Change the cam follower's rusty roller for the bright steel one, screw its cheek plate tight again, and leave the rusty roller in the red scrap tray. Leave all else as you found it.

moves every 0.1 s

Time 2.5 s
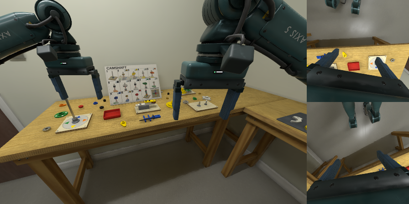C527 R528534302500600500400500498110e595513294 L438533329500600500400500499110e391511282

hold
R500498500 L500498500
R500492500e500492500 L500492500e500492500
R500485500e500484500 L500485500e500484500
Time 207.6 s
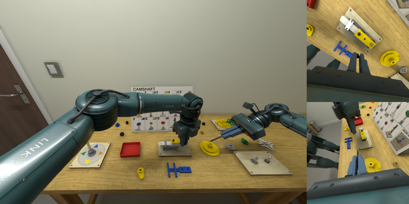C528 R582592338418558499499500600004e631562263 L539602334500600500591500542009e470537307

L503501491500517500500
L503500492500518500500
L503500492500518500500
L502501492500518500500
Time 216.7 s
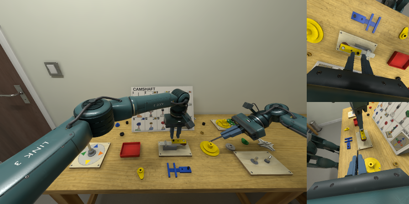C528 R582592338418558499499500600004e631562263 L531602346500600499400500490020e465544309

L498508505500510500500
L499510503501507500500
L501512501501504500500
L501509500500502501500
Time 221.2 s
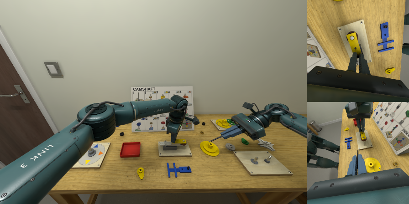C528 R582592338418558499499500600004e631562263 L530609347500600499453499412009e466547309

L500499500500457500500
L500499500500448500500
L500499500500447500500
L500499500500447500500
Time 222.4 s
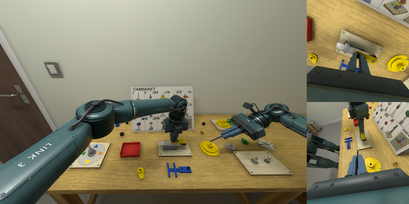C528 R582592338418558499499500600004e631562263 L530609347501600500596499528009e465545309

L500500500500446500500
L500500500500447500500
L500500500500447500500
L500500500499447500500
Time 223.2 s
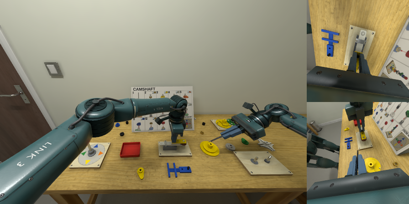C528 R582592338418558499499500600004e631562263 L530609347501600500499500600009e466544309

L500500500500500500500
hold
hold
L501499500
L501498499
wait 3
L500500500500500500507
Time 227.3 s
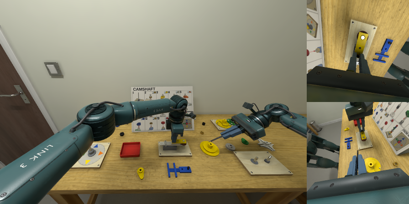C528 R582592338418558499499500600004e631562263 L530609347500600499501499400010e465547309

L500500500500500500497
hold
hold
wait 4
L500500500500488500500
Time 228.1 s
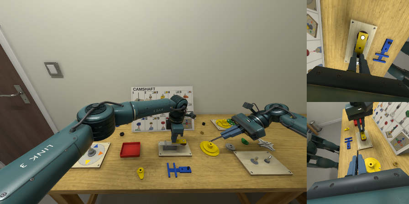C528 R582592338418558499499500600004e631562263 L530609347500600499504499400009e465547309

L500500500500465500500
L500500500500450500500
L500500500500446500500
L500500500500446500500
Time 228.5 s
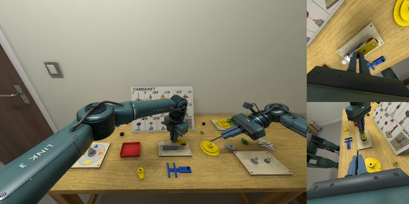C528 R582592338418558499499500600004e631562263 L530609347500600499570499428009e465547309

L500500500500446500500
L500500500500445500500
L500500500500444500500
L500500500500445500500
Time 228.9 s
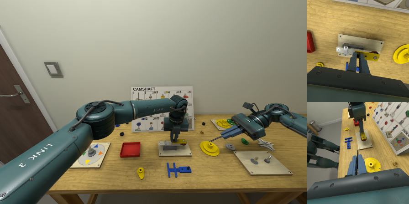C528 R582592338418558499499500600004e631562263 L530609347501600500600499505009e465546309

L500500500500445500500
L500500500500446500500
L500500500500446500500
L500500500500445500500
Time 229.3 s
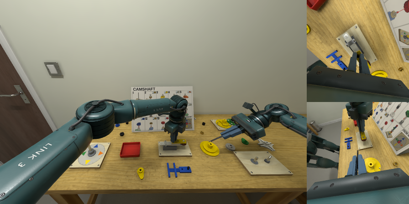C528 R582592338418558499499500600004e631562263 L530609347501600501564499577009e465545309

L500500500500445500500
L500500500499445500500
L500500500499457500500
L500500500500480500500
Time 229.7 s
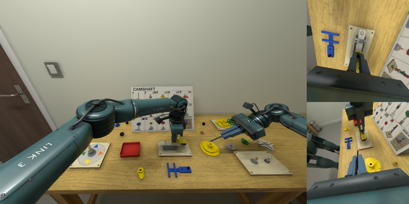C528 R582592338418558499499500600004e631562263 L530609347500600500500500600009e466545309

hold
L500500500500500500500
hold
L500499500
L500498500
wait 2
L500500500500500500507
hold
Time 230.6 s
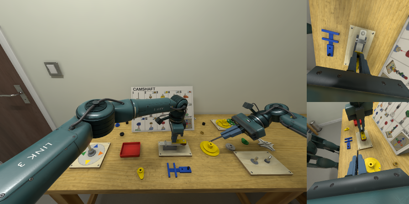C528 R582592338418558499499500600004e631562263 L530609346500600500499500600009e466544309

hold
hold
hold
hold
L500500500500513500500
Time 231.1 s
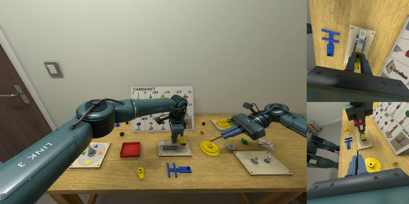C528 R582592338418558499499500600004e631562263 L530609347500600500502500600016e466544309

L500500500500537500500
L500500499500553500500
L499500500500558500500
L499500501500559500500
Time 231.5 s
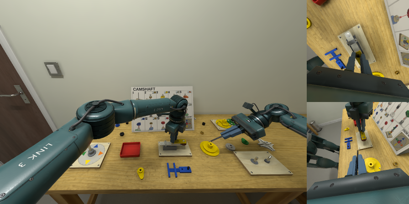C528 R582592338418558499499500600004e631562263 L530609347500600500573500569016e466545309

L500500501500559500500
L501500500501559500500
L500500499501559500500
L499500500500559500500
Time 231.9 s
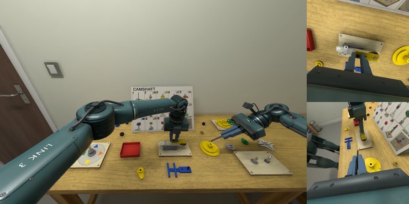C528 R582592338418558499499500600004e631562263 L529609347500600500599500487016e465546309

L500500500500559500500
L501501500500559500500
L500500500500558500500
L500500500500558500500
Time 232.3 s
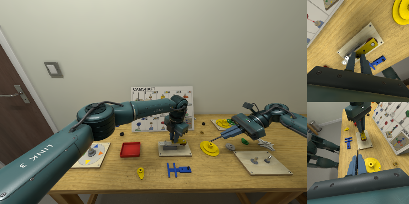C528 R582592338418558499499500600004e631562263 L530609347500600500551500414016e465547309

L500500500500558500500
L500500500500546500500
L500500500500522500500
hold
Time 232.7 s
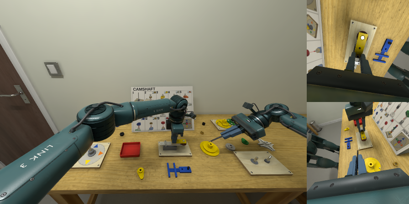C528 R582592338418558499499500600004e631562263 L530609347500600500500500400016e465548309

hold
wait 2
L500500500500500500496
hold
L500500500500500500497
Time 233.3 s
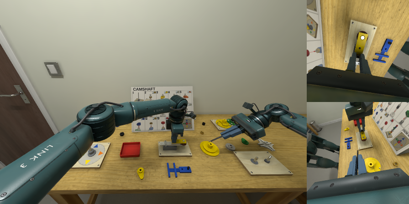C528 R582592338418558499499500600004e631562263 L530609347500600500501500400012e465548309

hold
L500500500500500500497
hold
hold
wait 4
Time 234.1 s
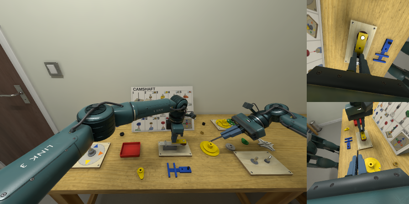C528 R582592338418558499499500600004e631562263 L530609347500600500501500400009e465548309

L500500500500487500500
L500500500500465500500
L500500500500451500500
L500500500500446500500
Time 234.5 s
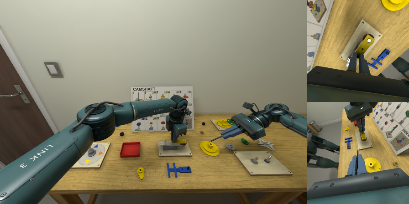C528 R582592338418558499499500600004e631562263 L530609347500600500544500410009e465547309

L500500500500445500500
L500500500500445500500
L500500500500446500500
L500500500500446500500
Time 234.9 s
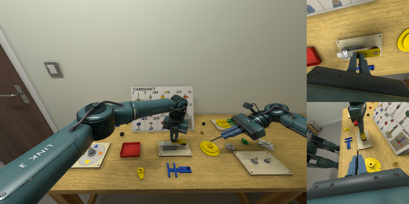C528 R582592338418558499499500600004e631562263 L530609347500600500596500473009e465547309

L500500500500445500500
L500500500500445500500
L500500500500445500500
L500500500500446500500
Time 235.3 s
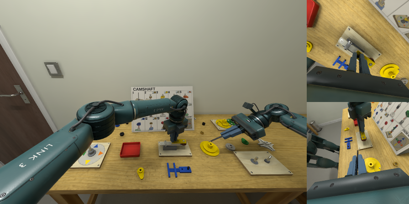C528 R582592338418558499499500600004e631562263 L530609347500600500585500553009e466546309

L500500500500445500500
L500500500500445499500
L500500500500444499500
L500500500500458500500
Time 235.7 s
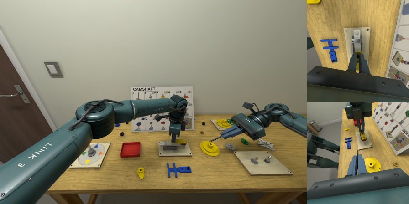C528 R582592338418558499499500600004e631562263 L530609347501600501516499599009e465545309

L500500500500481500500
L500500500499495500500
hold
hold
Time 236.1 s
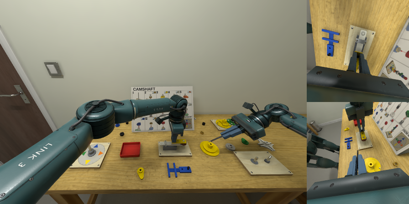C528 R582592338418558499499500600004e631562263 L530609347500600500499500600009e466545309

L500499500
L500498500
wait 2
L500500500500500500507
hold
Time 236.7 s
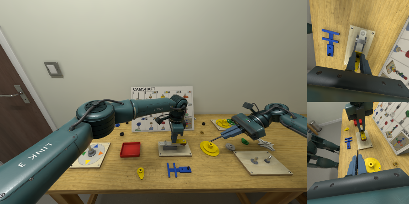C528 R582592338418558499499500600004e631562263 L530609347500600500499500600016e466545309

hold
hold
hold
L500500500500513500500
L500500500500537500500
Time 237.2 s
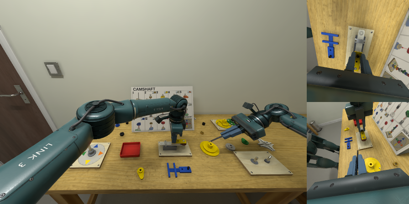C528 R582592338418558499499500600004e631562263 L530609347500600500515500599016e466545309

L500500499500554500500
L500500499500558500500
L500500500500558500500
L500500501500559500500
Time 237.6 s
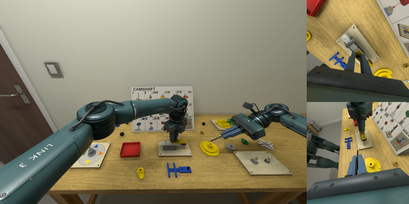C528 R582592338418558499499500600004e631562263 L530609347500600500586500552016e466546309

L500500500500559500500
L500501500500559500500
L500501500500559499500
L500500500500559499500
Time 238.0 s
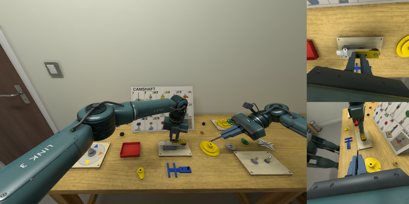C528 R582592338418558499499500600004e631562263 L530609347500600499594499466016e465547309

L500499500501559500500
L500500500501559500500
L500500501500559500500
L500500501500558500500
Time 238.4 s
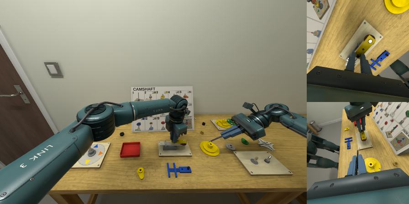C528 R582592338418558499499500600004e631562263 L530609347500600500530500405016e465548309

L501500500500545500500
L501500499500521500500
hold
L500500500
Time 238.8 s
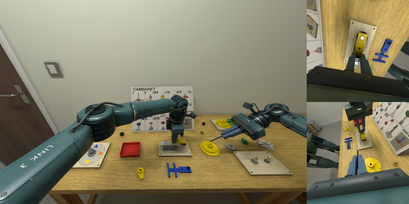C528 R582592338418558499499500600004e631562263 L530609347500600500501500400016e465548309

L499500501
hold
hold
hold
L500500500500500500496
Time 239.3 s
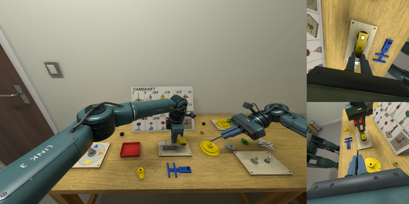C528 R582592338418558499499500600004e631562263 L530609347500600500501500400016e465548309

hold
L500500500500500500497
hold
L500500500500500500497
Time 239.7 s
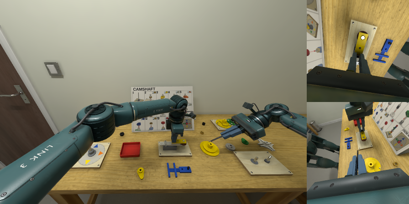C528 R582592338418558499499500600004e631562263 L530609347500600500501500400010e465548309

hold
hold
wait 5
L500500500500487500500
L500500500500465500500
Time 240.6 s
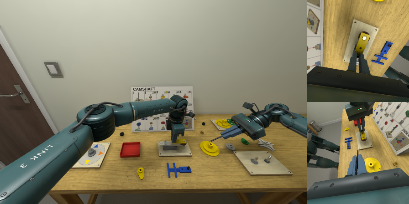C528 R582592338418558499499500600004e631562263 L530609347500600500517500401009e465548309

L500500500500451500500
L500500500500446500500
L500500500500446500500
L500500500500446500500
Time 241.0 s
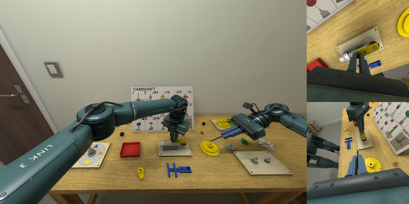C528 R582592338418558499499500600004e631562263 L530609347500600500583500445009e465548309

L500500500500446500500
L500500500500445500500
L500500500500445500500
L500500500500446500500
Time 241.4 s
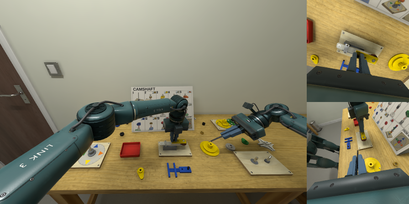C528 R582592338418558499499500600004e631562263 L530609347500600500597500525009e465547309

L500500500499446500500
L500500500499445500500
L500500500500445500500
L500500500500445500500
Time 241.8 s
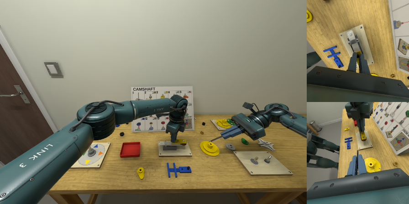C528 R582592338418558499499500600004e631562263 L530609347500600500546500589009e466546309

L500500500500445500500
L500500500500458500500
L500500500500480500500
L500500500500495500500
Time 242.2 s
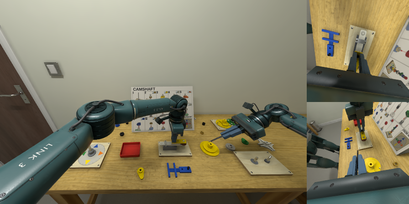C528 R582592338418558499499500600004e631562263 L530609347500600500499500600009e465546309

hold
hold
L500499500
L500498500
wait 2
L500500500500500500507
hold
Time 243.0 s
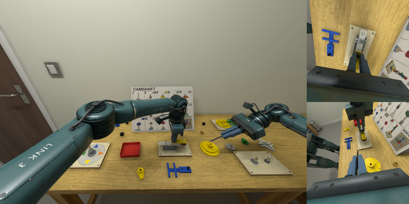C528 R582592338418558499499500600004e631562263 L530609347500600500498500600015e465546309

hold
hold
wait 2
L500500500500513500500
L500500500500537500500
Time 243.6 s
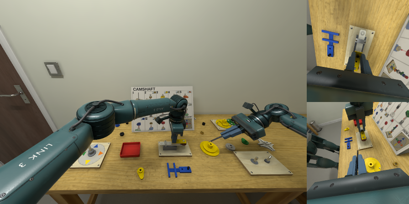C528 R582592338418558499499500600004e631562263 L530609347500600500506500600016e466546309

L500500500500554500500
L500500500500558500500
L500500500500559500500
L499500500500559500500
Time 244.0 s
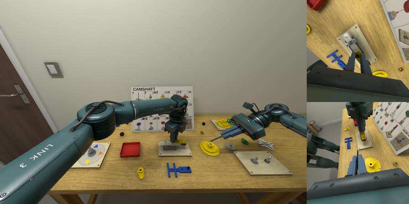C528 R582592338418558499499500600004e631562263 L530608347500600500579500561016e466547309

L499500500501559500500
L500500500501559500500
L501500500500558500500
L500500500500559500500
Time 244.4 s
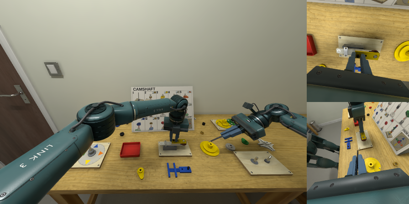C528 R582592338418558499499500600004e631562263 L530608347500600500597500476016e465547309

L500500500500559500500
L500500500500558500500
L500500500500558500500
L500500500500559500500
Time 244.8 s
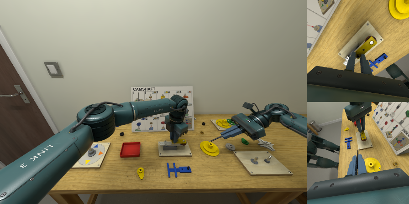C528 R582592338418558499499500600004e631562263 L530608347500600500541500409016e465548309

L500500500500545500500
L500500500500522500500
hold
L501500501
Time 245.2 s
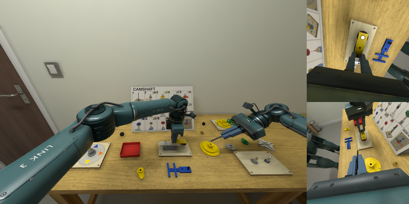C528 R582592338418558499499500600004e631562263 L530608347500600500501500400016e465548309

hold
hold
hold
L500500500500500500496
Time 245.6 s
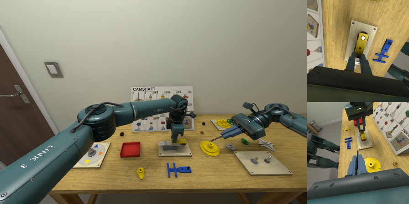C528 R582592338418558499499500600004e631562263 L530608347500600500502500400016e465548309

hold
L500500500500500500497
hold
L500500500500500500497
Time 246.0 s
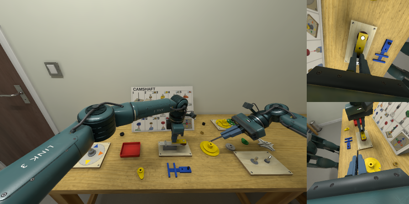C528 R582592338418558499499500600004e631562263 L530608347500600500502500400010e465548309

hold
hold
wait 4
L500500501500488500500
L500500501500466500500
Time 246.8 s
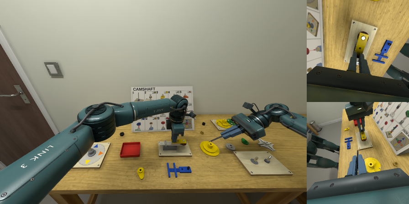C528 R582592338418558499499500600004e631562263 L530608347500600500509500400009e465548309

L499500501500450500500
L499500500500446500500
L499500500500445500500
L499500500500445500500
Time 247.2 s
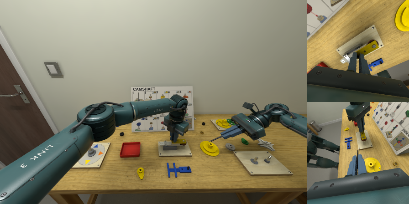C528 R582592338418557499499500600004e631562263 L530608347500600500577499436009e465548309

L500500500500445500500
L500500500500445500500
L500500500500445500500
L500500500500445500500
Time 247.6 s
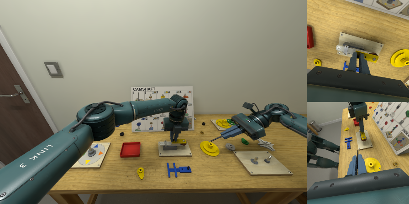C528 R582592338418558499499500600004e631562263 L530608347501600500599499515009e465547309

L500500500499445500500
L500500500499445500500
L500500500500445500500
L500500500500445500500
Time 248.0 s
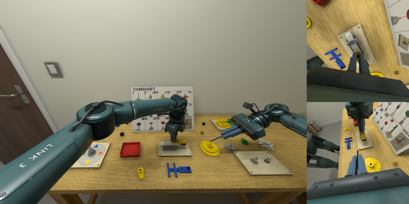C528 R582592338418558499499500600004e631562263 L530608347501600500555500583009e465547309

L500500499500445500500
L500500500500458500500
L500500500499479500500
hold
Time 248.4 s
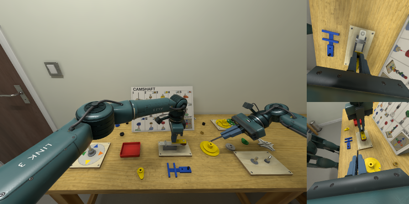C528 R582592338418558499499500600004e631562263 L530608347501600500499500600009e465546309

hold
L500499500500500500500
L500498500
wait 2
L500500500500500500508
